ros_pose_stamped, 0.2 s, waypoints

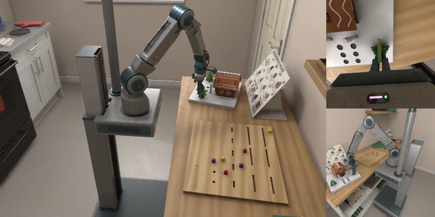R 387 335 79, 0 0 -100, -23 -97 0, 6. Base. Camera 359 -1272 984, -10 83 -55, 99 11 -1
pose: {position: {x: 0.3870, y: 0.3347, z: 0.0785}, orientation: {x: 0.993, y: -0.117, z: 0.001, w: 0.001}}
gripper: {position: 0.0064}
base: {forward: 0.0000, left: 0.0000, turn_left: 0.000}

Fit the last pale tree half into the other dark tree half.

pose: {position: {x: 0.3871, y: 0.3349, z: 0.0754}, orientation: {x: 0.993, y: -0.117, z: 0.001, w: 0.001}}
gripper: {position: 0.0039}
